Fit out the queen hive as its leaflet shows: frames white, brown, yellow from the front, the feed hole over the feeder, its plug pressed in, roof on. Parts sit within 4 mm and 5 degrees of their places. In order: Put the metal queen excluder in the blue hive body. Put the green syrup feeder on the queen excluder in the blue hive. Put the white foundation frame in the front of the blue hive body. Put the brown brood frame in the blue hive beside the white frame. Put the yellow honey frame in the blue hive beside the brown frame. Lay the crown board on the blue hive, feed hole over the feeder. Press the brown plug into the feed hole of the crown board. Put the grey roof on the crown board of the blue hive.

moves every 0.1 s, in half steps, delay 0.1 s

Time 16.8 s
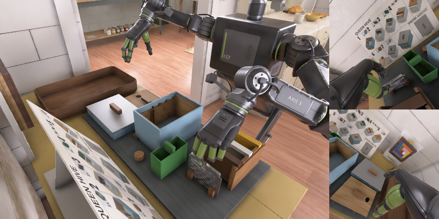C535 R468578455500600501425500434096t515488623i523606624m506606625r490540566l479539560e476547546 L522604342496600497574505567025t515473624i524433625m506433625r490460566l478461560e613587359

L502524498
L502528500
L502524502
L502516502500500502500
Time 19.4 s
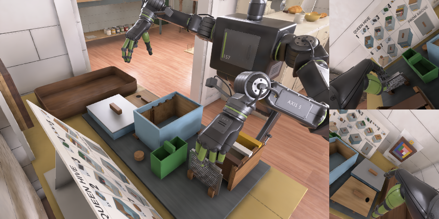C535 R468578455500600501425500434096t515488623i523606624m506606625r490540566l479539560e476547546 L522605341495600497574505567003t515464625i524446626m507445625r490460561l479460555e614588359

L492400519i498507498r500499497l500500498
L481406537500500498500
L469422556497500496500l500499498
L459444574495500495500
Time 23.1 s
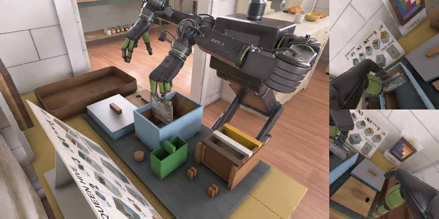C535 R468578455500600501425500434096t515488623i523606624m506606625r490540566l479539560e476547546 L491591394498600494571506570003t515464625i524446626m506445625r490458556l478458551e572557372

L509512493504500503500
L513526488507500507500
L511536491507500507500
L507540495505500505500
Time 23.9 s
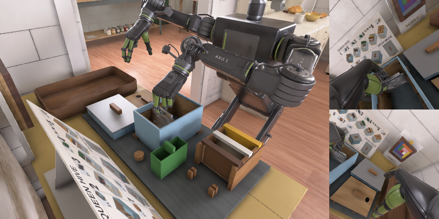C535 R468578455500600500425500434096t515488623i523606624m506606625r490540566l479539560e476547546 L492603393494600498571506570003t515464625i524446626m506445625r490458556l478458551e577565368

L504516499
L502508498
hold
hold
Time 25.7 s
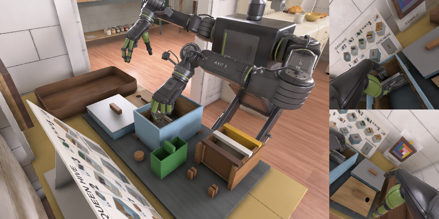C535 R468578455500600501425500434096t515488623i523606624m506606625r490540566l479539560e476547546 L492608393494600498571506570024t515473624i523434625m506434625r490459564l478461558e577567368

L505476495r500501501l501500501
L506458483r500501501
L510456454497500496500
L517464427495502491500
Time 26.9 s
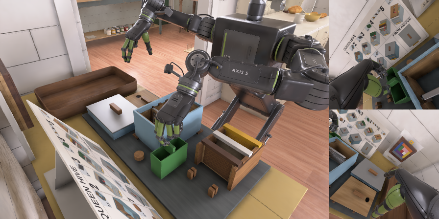C535 R468578455500600501425500434096t515488623i523606624m506606625r490540566l479539560e476547546 L499605359507599489573503569024t515472624i523434625m506434625r490460566l479461559e589563362

L502498502
hold
L502500500
L502510500500502500500
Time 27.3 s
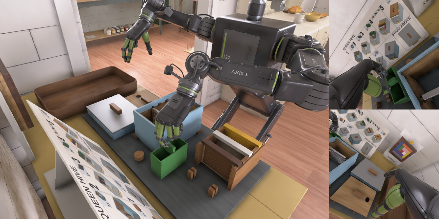C535 R468578455500600501425500434096t515488623i523606624m506606625r490540566l479539560e476547546 L499605360507599489573503569024t515472624i523434625m506434625r490460566l479461559e589564362

L502520500
L502524500498502500500
L502524500
L502516502500500500500
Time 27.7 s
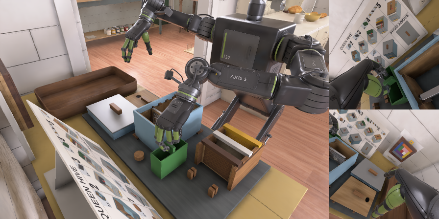C535 R468578455500600501425500434096t515488623i523606624m506606625r490540566l479539560e476547546 L499610359507599488574503567024t515472624i523434625m506434625r490460566l479461559e589566362

L502506500
L502502500
hold
hold
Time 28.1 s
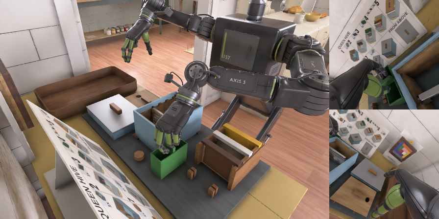C535 R468578455500600501425500434096t515488623i523606624m506606625r490540566l479539560e476547546 L499612359507599488574503568024t515472624i523434625m506434625r490460566l479461559e589567362

hold
Lt500495500i500505500m500505500
hold
Lt500495500i500505500m500505500
Lt500496500i500505500m500505500
Lt500496500i500505500m500505500
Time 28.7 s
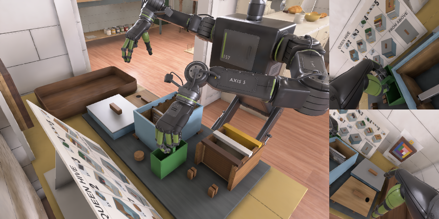C535 R468578455500600501425500434096t515488623i523606624m506606625r490540566l479539560e476547546 L499612359507599488574503568014t515468624i523439625m506439625r490460566l479461559e589567362

Lt500496500i500505500m500505500
Lt500498499i500501499m500501499
Lt501493497i499503498m500502498r500500498l500500499
Lt501490497i499503498m500503498r500500497l500500497
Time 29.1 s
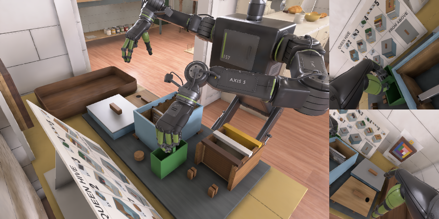C535 R468578455500600501425500434096t515488623i523606624m506606625r490540566l479539560e476547546 L499611359507599488574503568009t515467625i524442626m506442626r490460566l479461559e589567362

Lr500500497
Lt501492498r500500497l501500497
Li499504499r500500497
Lr500500497l501499498
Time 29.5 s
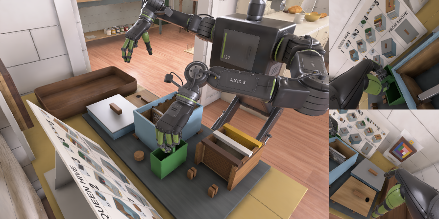C535 R468578455500600501425500434096t515488623i523606624m506606625r490540566l479539560e476547546 L499612359507599488574503568008t515465624i523442625m506442625r490460563l479461556e589567362

Lt500493498r500500497l500500498
hold
L504488501r500499497l500500498
L504472501500502500500
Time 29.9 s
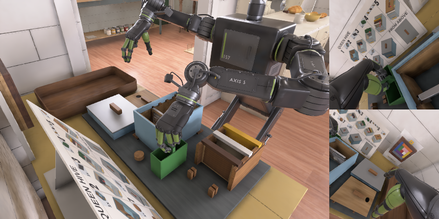C535 R468578455500600501425500434096t515488623i523606624m506606625r490540566l479539560e476547546 L499612359507599488574503568008t515465624i523442625m506442625r490460559l479460554e589567362

L502458500502510500500
L502450500502522500500r500499499l500499499
L504448499502530498500
L504446499504534497500
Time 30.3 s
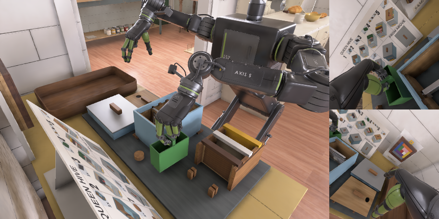C535 R468578455500600501425500434096t515488623i523606624m506606625r490540566l479539560e476547546 L499603360506599488581502559008t515465624i523442625m506442625r490459557l478459552e590564361

L502444500506536497500i500504499r499499499l500499499e514476496
L502444500504536497500e506472499
L502442498504536497500
L502446500504536497500
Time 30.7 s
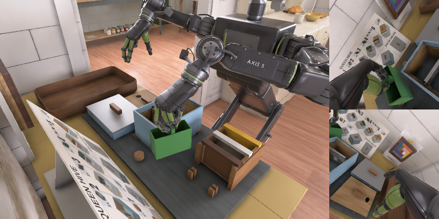C535 R468578455500600501425500434096t515488623i523606624m506606625r490540566l479539560e476547546 L499591359506599489594498535008t515465624i524442625m507442625r490458556l478458551e593559360

L502444502504536497500
L502444500503536496500
L500446502503536496500
L499448508506538497500
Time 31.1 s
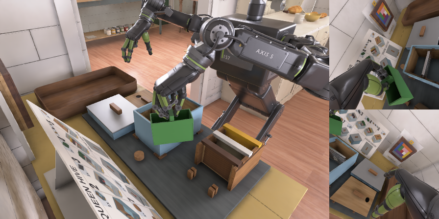C535 R468578455500600501425500434096t515488623i523606624m506606625r490540566l479539560e476548546 L499580359506599491599495509008t515465624i524442625m507442625r489458556l478458551e592555361

L494456519506536497500
L486472532504536497500
L479488543503536496500
L476498548503536496500
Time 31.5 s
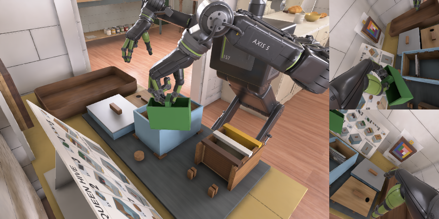C535 R468578455500600501425500434096t515488623i523606624m506606625r490540566l479539560e476548546 L496572365506600493598493480008t515465624i524442625m507442625r489458556l478458551e586552364

L476504548504536497500
L478506545504536497500e461498525
L477508543504536497500
L478508545504536497500
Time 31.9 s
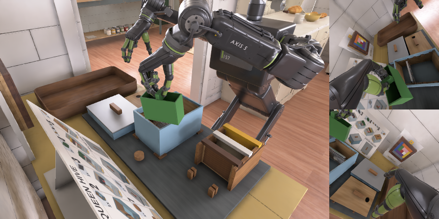C535 R468578455500600501425500434096t515488623i523606624m506606625r490540566l479539560e476548546 L490574375507600494588491454008t515465624i524442625m507442625r489458556l478458551e577552369

L480510545504534497500
L479508543504534497500
L481506537504530497500
L486502528502522498500
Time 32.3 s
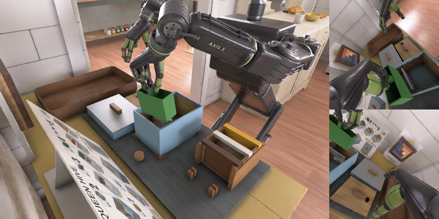C535 R468578455500600501425500434096t515488623i523606624m506606625r490540566l479539560e476548546 L485576385508600495573491432008t515465624i524442625m507442625r489458556l478458551e567553377

L494500519500514498500
L501498508500506500500
hold
hold
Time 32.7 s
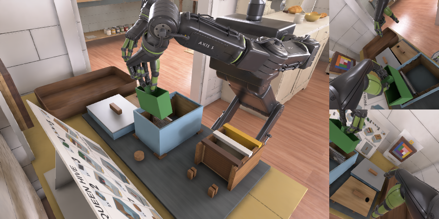C535 R468578455500600500425500434096t515488623i523606624m506606625r490540566l479539560e476547546 L483577388508600494567491426008t515465624i524442625m507442625r489458556l478458551e562552382

hold
L500512500504498497500
L500524500505498495500
L500528500503500496500
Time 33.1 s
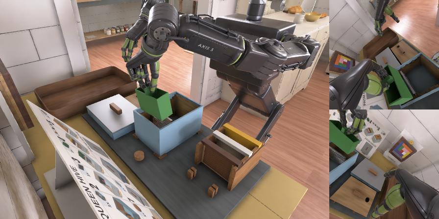C535 R468578455500600500425500434096t515488623i523606624m506606625r490540566l479539560e476547546 L483579388509599496567491427008t515465624i524442625m507442625r489458556l478458551e562552383

L502522498
L497512494
L495504491498500502500
L502500498491500509500
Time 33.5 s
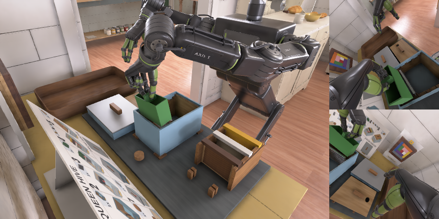C535 R468578455500600501425500434096t515488623i523606624m506606625r490540566l479539560e476548546 L482583387511599497567491426008t515465624i524442625m507442625r489458556l478458551e560555384

L513504508486502516500t502493498m499504498r500499500
L520514512484502518500e550526447
L520524514486502516500e543524458
L510518517491502511500e527516476
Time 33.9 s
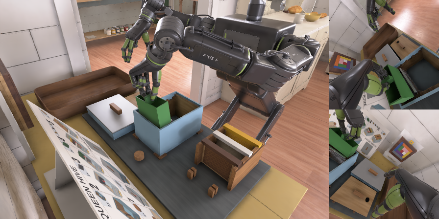C535 R468578455500600501425500434096t515488623i523606624m506606625r490540566l479539560e476548546 L483586388500599487567490426008t516465624i524442625m506442625r490457556l478458551e567558376

L500512518495502507500
L501516508501500508500
L508526497507500509500
L509516493
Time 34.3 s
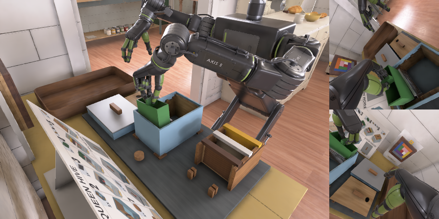C535 R468578456500600500425500434096t515488623i523606624m506606625r490540566l479539560e476547546 L483590391493599485567493426008t516465624i524442625m506442625r490457556l478458551e571562372

hold
L504496501
hold
L504500499502500500500
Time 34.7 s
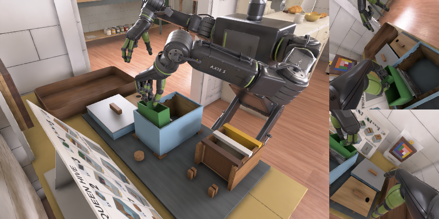C535 R468578455500600501425500434096t515488623i523606624m506606625r490540566l479539560e476547546 L484592390492599487567495426008t516465624i524442625m506442625r490457556l478458551e574565371

L509510495508500501500
L515522490513500504500
L515534490511500505500t500493498
L509540495507500505500
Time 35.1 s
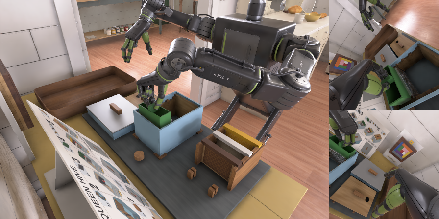C535 R468578455500600500425500434096t515488623i523606624m506606625r490540566l479539560e476547546 L486596389490599493567501426008t516465624i524442625m506442625r490457556l478458551e576568369

L504542499504500503500
L504540499
L504534499
L502524500
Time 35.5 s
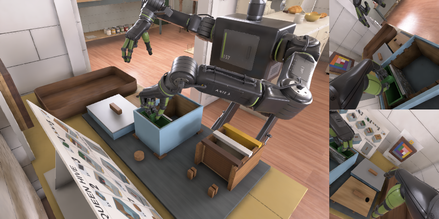C535 R468578455500600500425500434096t515488623i523606624m506606625r490540566l479539560e476547546 L486605389489599495567504426008t515465624i524442625m506442625r490457556l478458551e578575368

L502514500
L504508499
hold
hold
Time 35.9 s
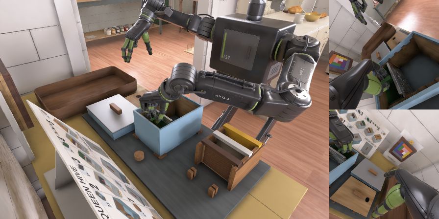C535 R468578455500600500425500434096t515488623i523606624m506606625r490540566l479539560e476547546 L486609388489599495567504426008t515465624i524442625m506442625r490457556l478458551e579577368

L502498500t500494498m500503499
Lt500498500i500501500m500501500
Lt500501500i500499500m500499500
Lt500503500i500497500m500497500
Lt500505500i500495500m500495500
Lt500508500i500492500m500493500r500501502l500501501
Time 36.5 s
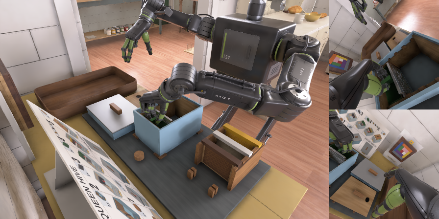C535 R468578455500600501425500434096t515488623i523606624m506606625r490540566l479539560e476547546 L486609388489599495567504426013t515468624i524440626m506440625r490457556l478458551e579577368

Lt500505500m500494500r500502506l501502505
Lr500501504l501501504
Ll501502504
Lr500500502l500501504
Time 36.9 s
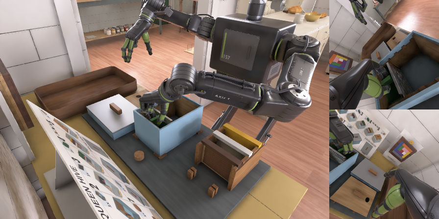C535 R468578455500600501425500434096t515488623i523606624m506606625r490540566l479539560e476547546 L486609388489599495567504426026t515473624i524433626m506433625r490459561l478460555e579577368

Ll500501504
Lr500500502l501500502
Lr500500502l501500501
Lr500500502
Lr500500502
hold
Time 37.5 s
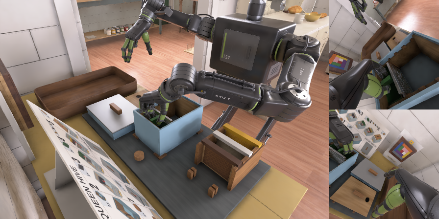C535 R468578455500600501425500434096t515488623i523606624m506606625r490540566l479539560e476547546 L486609388489599495567504426026t515474624i524433626m506433625r490459564l479461559e579577368

L504484499500494500500r500501501
L506468499502488500500r500501501
L512456496502478500500e517476488
L521452493502470500500e528468480
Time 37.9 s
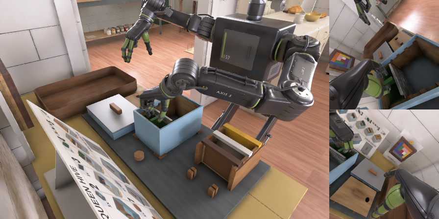C535 R468578455500600501425500434096t515488623i523606624m506606625r490540566l479539560e476547546 L487605388489599496572505430026t515474624i524433626m506433625r490460566l479461559e580576367

L533454488502466500500
L542462482504466499500
L550468479504464499500
L553480477504464497500
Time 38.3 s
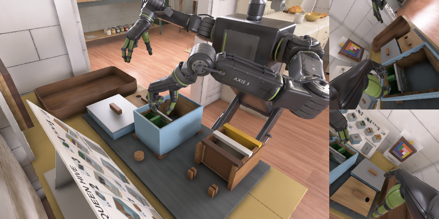C535 R468578455500600500425500434096t515488623i523606624m506606625r490540566l479539560e476547546 L494596385491599495587506451026t515474624i524433626m506433625r490460566l479461559e588570362

L555486477504464497500
L557492476504466497500
L557496476504466497500
L557498476504464497500
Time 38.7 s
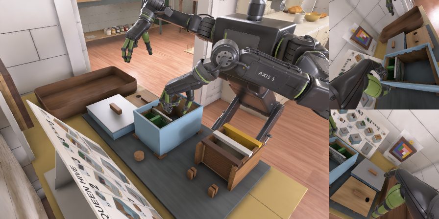C535 R468578455500600500425500434096t515488623i523606624m506606625r490540566l479539560e476547546 L506593380494600495597505476026t515474624i524433626m506433625r490460566l479461559e601568358

L558502478502464500500
L556504479502464500500
L556506479504464497500
L555506477504464497500
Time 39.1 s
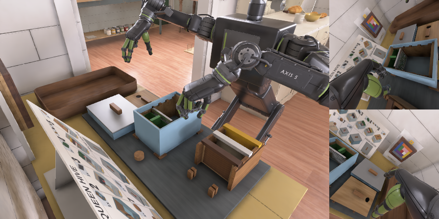C535 R468578455500600500425500434096t515488623i523606624m506606625r490540566l479539560e476547546 L518594375495600496600505504026t515474624i524433626m506433625r490460566l479461559e613568356

L555506477504466497500
L557506476504464497500e550490499
L555506477504464497500
L555504477504464497500
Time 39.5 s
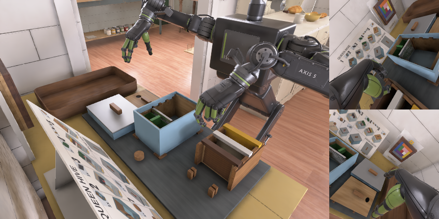C535 R468578455500600501425500434096t515488623i523606624m506606625r490540566l479539560e476548546 L530596370497600498595503531026t515474624i524433626m506433625r490460566l479461559e624567356

L555506477502466498500
L556512479502466498500
L548518482504468497500
L538524485504470497500
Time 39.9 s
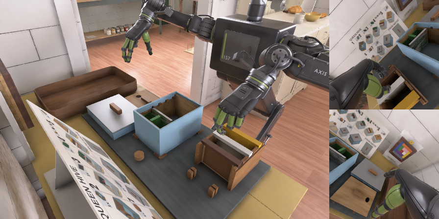C535 R468578455500600501425500434096t515488623i523606624m506606625r490540566l479539560e476548546 L542598365499600500584501554026t515474624i524433626m506433625r490460566l479461559e634567357

L525526491502476498500
L512524496500484500500
L504516499500492500500
hold
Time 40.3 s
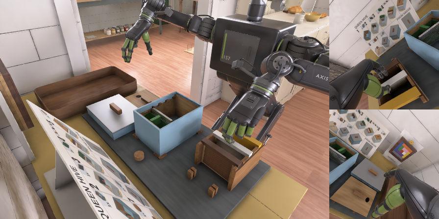C535 R468578455500600501425500434096t515488623i523606624m506606625r490540566l479539560e476548546 L546604363499600501574500567026t515474624i524433626m506433625r490460566l479461559e638569358

L502498502
hold
L502498502t500502500i500498500m501498500
L500508500
L500518500
L502524502
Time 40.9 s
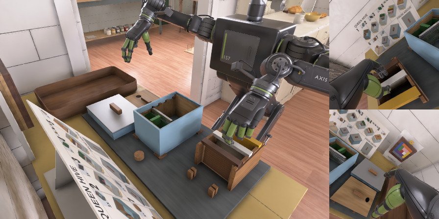C535 R468578455500600501425500434096t515488623i523606624m506606625r490540566l479539560e476548546 L546605362500600501574500567029t515475624i524431626m507431625r490460566l479461559e638570358

L502524502
L502516502
L502508502
hold
